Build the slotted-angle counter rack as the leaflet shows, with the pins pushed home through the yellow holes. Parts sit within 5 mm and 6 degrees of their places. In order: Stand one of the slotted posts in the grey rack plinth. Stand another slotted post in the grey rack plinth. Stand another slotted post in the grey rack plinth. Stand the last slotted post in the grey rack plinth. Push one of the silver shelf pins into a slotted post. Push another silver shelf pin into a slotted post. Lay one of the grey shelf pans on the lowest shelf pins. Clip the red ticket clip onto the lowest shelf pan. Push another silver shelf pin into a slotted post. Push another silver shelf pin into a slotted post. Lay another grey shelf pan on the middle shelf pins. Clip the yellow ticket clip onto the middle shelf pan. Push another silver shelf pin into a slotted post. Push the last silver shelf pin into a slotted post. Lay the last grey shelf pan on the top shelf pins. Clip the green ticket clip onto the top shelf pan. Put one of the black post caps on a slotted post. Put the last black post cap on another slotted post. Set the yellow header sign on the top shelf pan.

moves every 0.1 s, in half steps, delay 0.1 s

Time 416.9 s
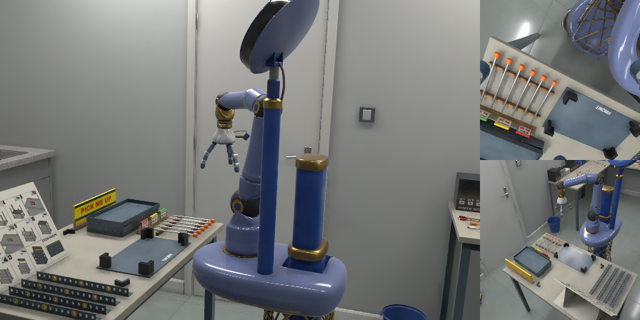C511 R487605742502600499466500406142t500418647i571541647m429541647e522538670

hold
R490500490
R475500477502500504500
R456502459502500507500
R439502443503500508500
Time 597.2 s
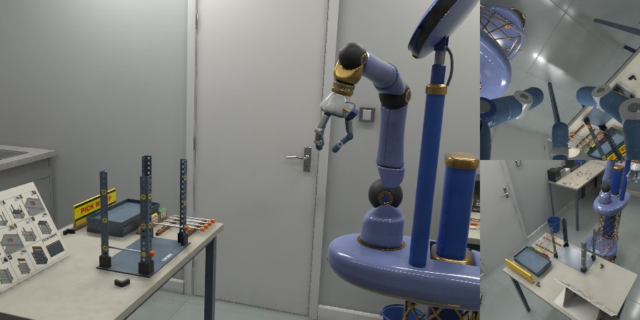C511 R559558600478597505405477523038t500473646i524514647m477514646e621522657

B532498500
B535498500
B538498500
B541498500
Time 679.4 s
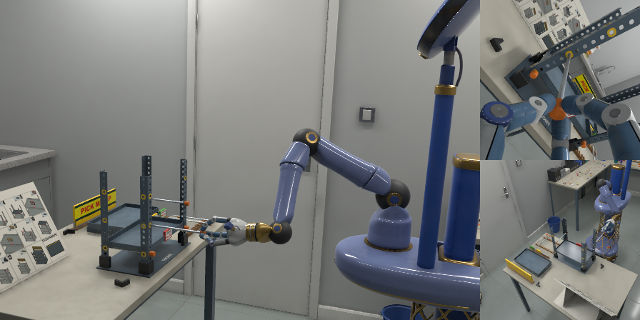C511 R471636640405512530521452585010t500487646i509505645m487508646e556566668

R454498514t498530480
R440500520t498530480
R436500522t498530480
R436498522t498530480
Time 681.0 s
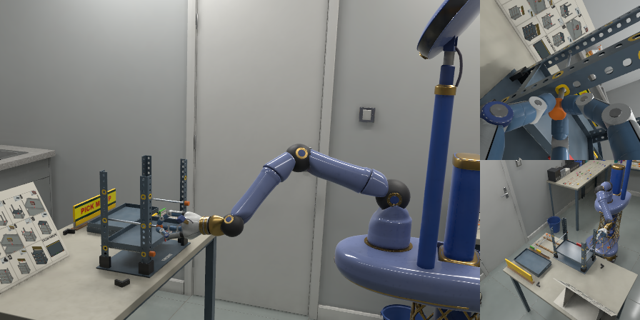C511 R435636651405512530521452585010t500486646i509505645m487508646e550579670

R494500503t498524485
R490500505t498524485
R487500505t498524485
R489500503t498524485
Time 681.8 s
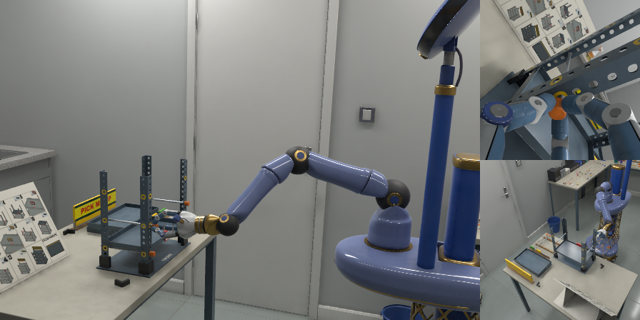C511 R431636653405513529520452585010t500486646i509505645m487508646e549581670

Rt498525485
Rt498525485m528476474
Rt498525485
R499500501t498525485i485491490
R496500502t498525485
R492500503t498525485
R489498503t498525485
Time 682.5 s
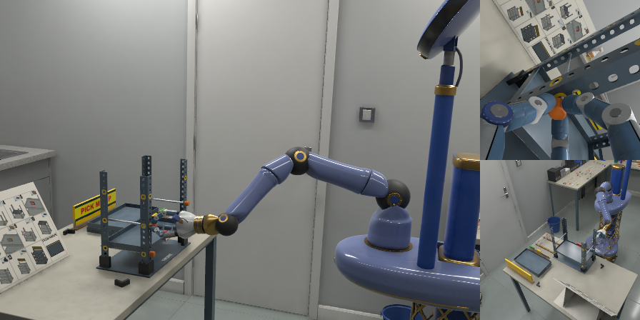C511 R430636653405513529520452585010t500486646i509505645m487508646e549582669

R492498503t498525485
R493498502t498525484m529475473
Rt498526484i484490489m530475472
Rt498527482i482489487m531474470
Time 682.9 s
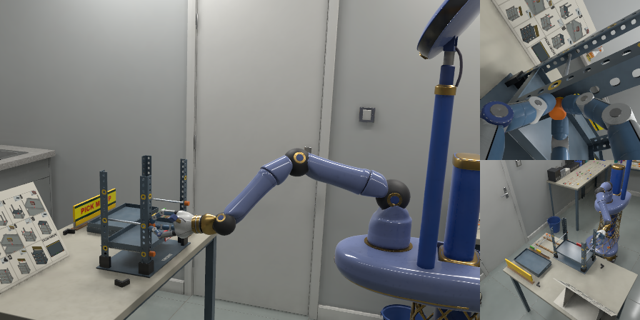C511 R428636653405513529520452585010t500486646i509505645m487508646e549583669

Rt497530480i479487484m534473466
Rt497531479i478487483m534473465
Rt497529480m533474467
Rt498522487i483490488m526479478
Rt499508497i494496497m510492495
Rt500499500i501500500m500500501
R500500500t500499500i501501500m499500500
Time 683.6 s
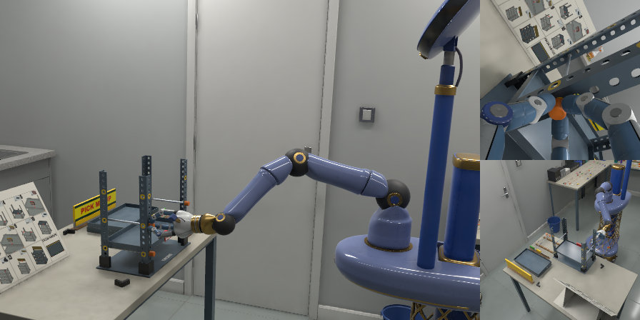C511 R428636653405513529520452585012t500485647i510506646m486508647e549583669

R500500500t500499499i501501499m499500499
Rt500499499i502501500m499500499
Rt500495499i506504500m496502499
R503500500t500488500i512507501m490505499
R504500498i513507501m490505500
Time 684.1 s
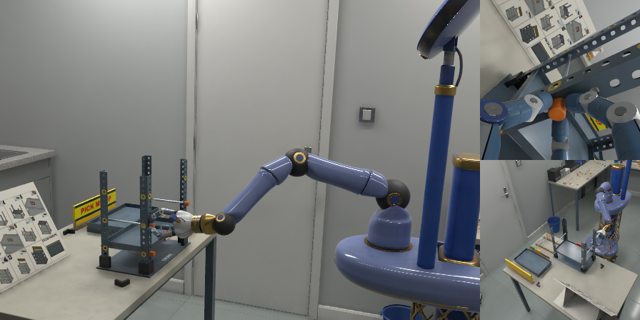C511 R428636653405513529520452585024t500479646i515509645m482511646e549582669

Rt500494500i509505501m494503500
R503500500t500499500i505503501m499501500
Ri503502501m501500500
Ri502501501
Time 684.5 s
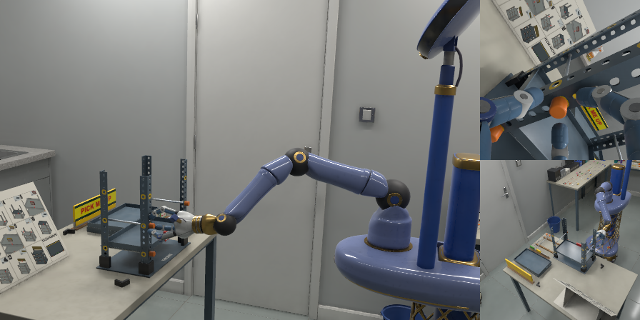C511 R429636653405512529520452585039t500473646i524514646m476514646e549582669

Ri501500500
hold
R501498499e500502506
R510498495i500500501
R518500495
R529500492i499500500
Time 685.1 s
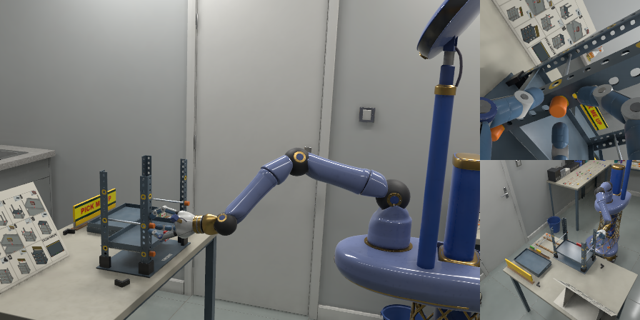C511 R431636652405513529520452585039t500473646i525514647m476514646e549581670

R536502487
R534500488
R524498492
R511498497
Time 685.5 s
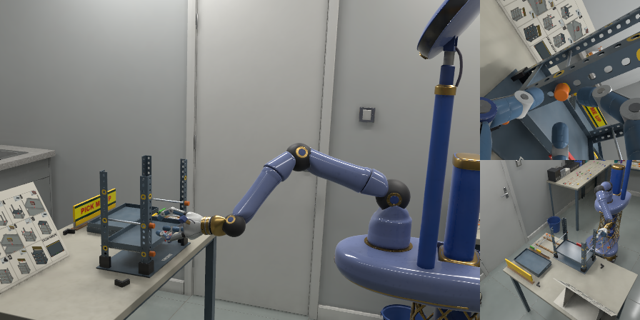C511 R437636650405512529520452585038t500473646i524514647m476514646e551578671

hold
hold
R519494504498500496500
R538488509498500490500
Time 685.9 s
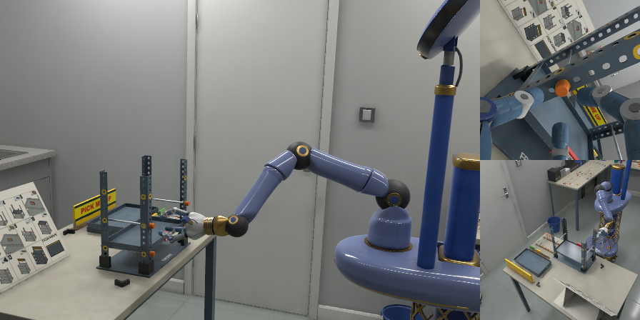C511 R438636650405513529520452585038t500473646i524514646m476514646e551577671

R558480514497500486500
R571478517494500483500
R577474520494500480500
R574474520494500480500e553430528
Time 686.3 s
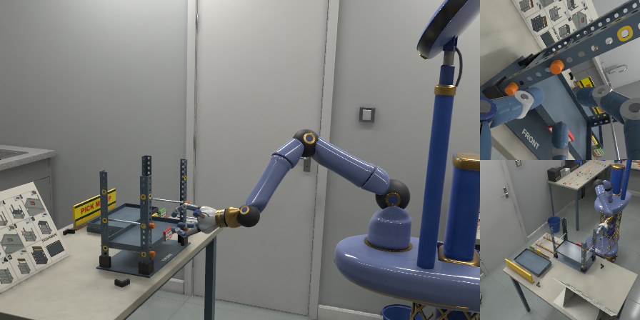C511 R452632653407524528514453587038t500473646i524514646m477514646e561561677

R560480515494500483500
R544486511495502487500
R524494506498502493500
hold
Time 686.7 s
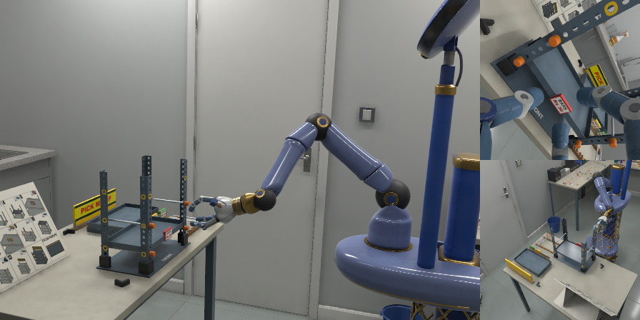C511 R464629656410534527509455589038t500473646i524514646m477514646e567552680

hold
hold
R500498500
R499498499500498500500
R493500493501494499500
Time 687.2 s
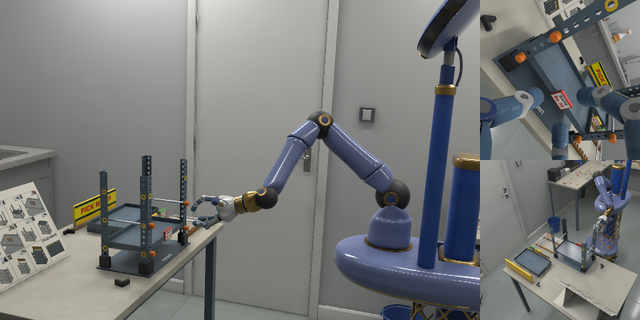C511 R465629656410535527509455589038t500473646i524514646m477514646e568552680

R485500486501486496500
R479498478503480494500
R475496474505474491500e506494497
R473498467507466490500e508490497
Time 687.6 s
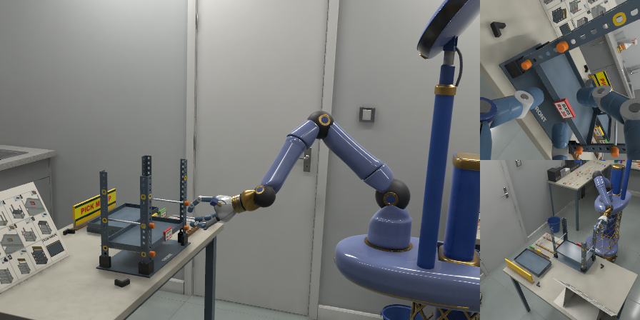C511 R461629652409538517497453588038t500473646i524514646m477514646e569551680

R475496463508458488500e508490500
R476492464509454487500e510490501
R479484467509452487500e511492502
R481476474509452487500e511492505
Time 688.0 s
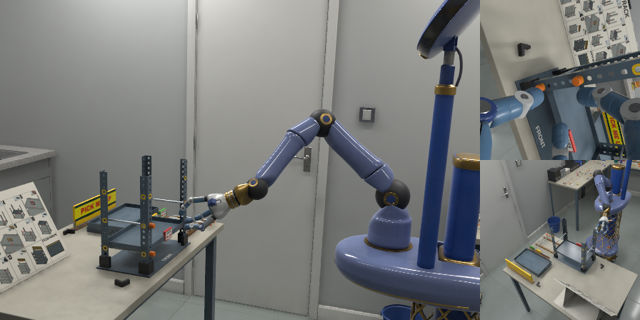C511 R456628642411545492467448579038t500473646i524514646m477514646e570549680

R484466488508452486500e510490507
R490458505509454484500
R502456521512460481500
R514454538513464477500
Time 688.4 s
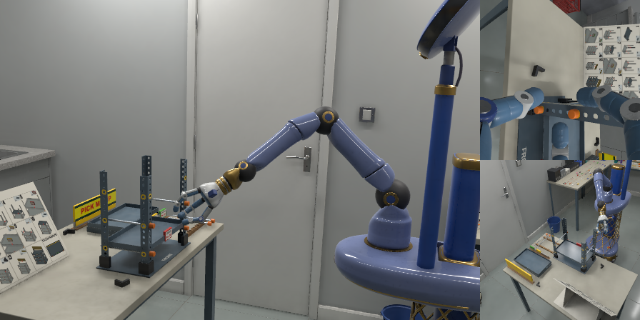C511 R454623639422554470440448561038t500473646i524514646m477514646e572547680

R527454556519468471500e513492507
R542456575523472467500
R553458590524480465500
R563454597527486462500
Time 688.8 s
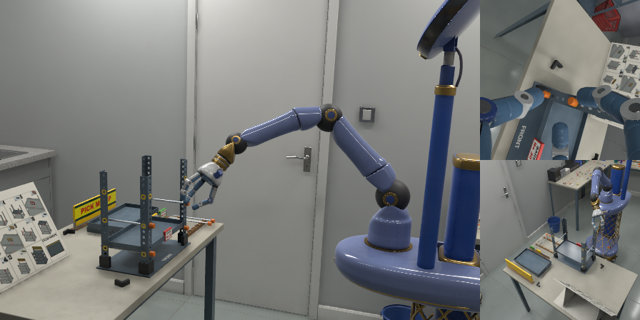C511 R461614650443573462418456537038t500473646i524514646m477514646e575545682

R574450602528492461500
R580448602527498462500e509494505
R583444599526502461500e506496508
R581444592523506464500e503498503
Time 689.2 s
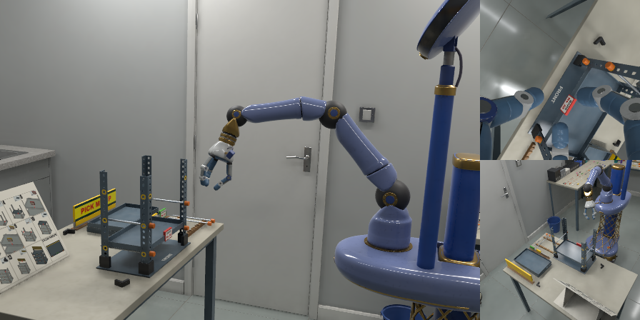C511 R478604672467591475407473524038t500473646i524514646m477514646e579542682

R578446578522508468500e503498500
R573450565519510471500e503500500
R563456553515510475500e499500501
R549464538511510480500e497500500
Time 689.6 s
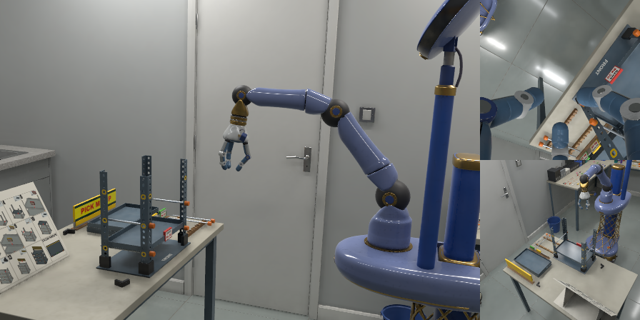C511 R495593691488599491404491526038t500473646i524514646m477514646e581541683

R535474524508508486500
R520486513505504491500
hold
R501500501500500497500
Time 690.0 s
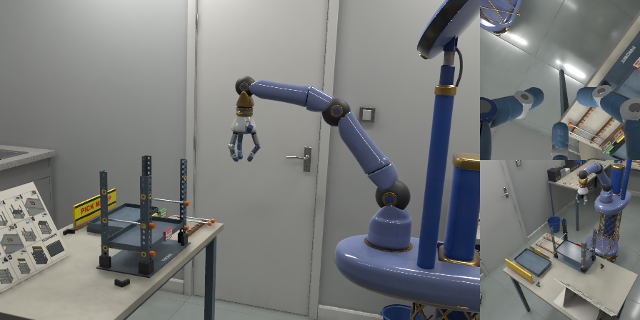C511 R504587697498600498405499531038t500473646i524514646m477514646e581541682

hold
hold
hold
B502500500
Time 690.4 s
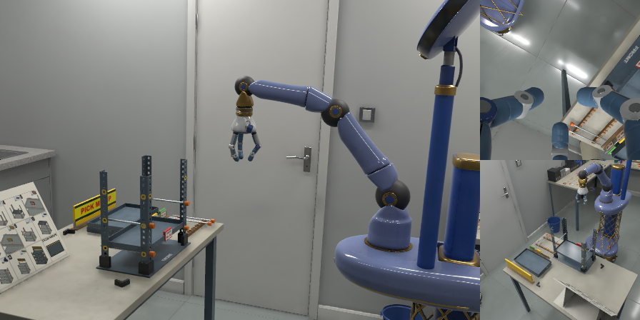C511 R504587697499600497405500531038t500473646i524514646m477514646e581541683

B505499500
B508498500
B512497500
B516496500
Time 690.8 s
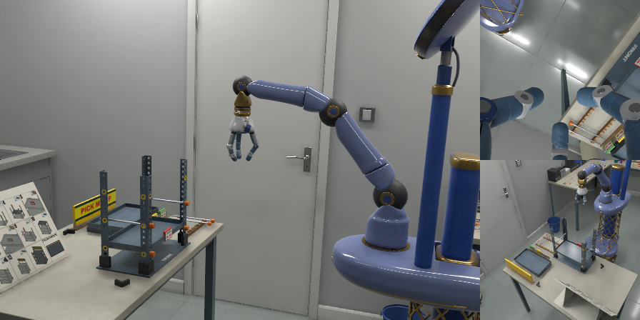C511 R502587699499600497405500531038t500473646i524514646m477514646e579541684

B519495500
B522495500
B525494500
B528493500
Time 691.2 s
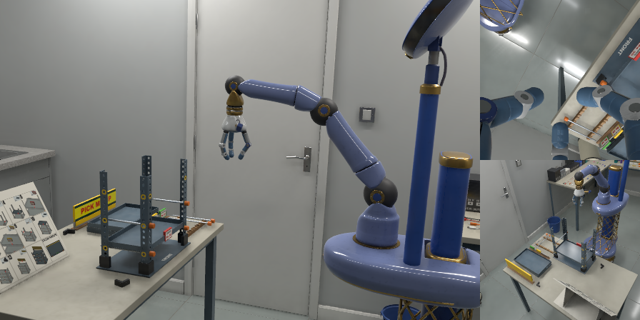C511 R494587704499600497405500531038t500473646i524514646m477514646e572541688

B531493500
B533493500
B535492500
B537491500
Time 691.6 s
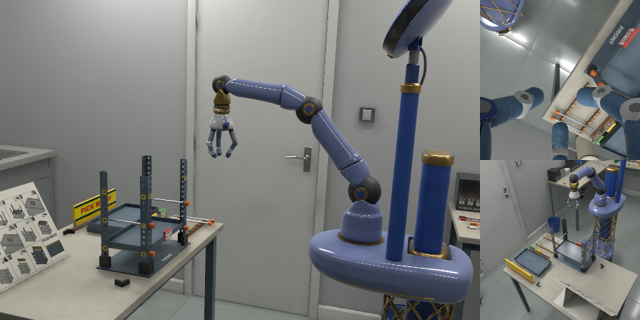C511 R480587712499600497405500531038t500473646i524514646m477514646e557541698

B540490500
B541490500
B542490500
B544490500
